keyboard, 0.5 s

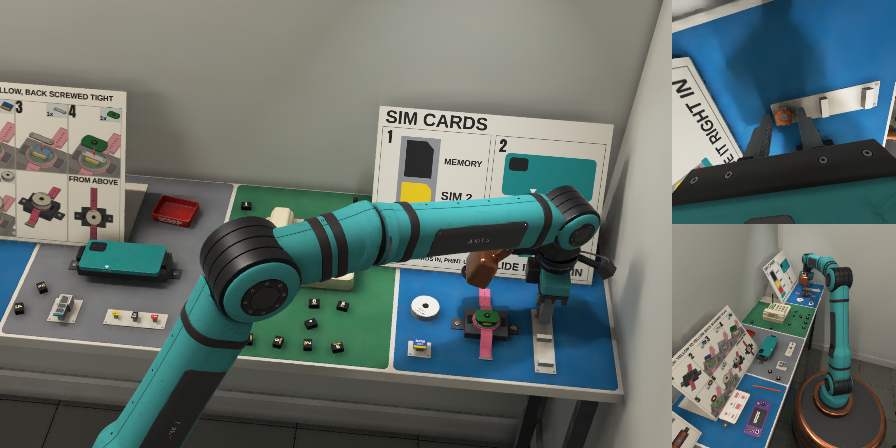R 399 1288 1137, 0 100 0, -10 0 -99, 34. Camera 1312, 1 69 72, 100 -2 0

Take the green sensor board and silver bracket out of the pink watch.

> r11
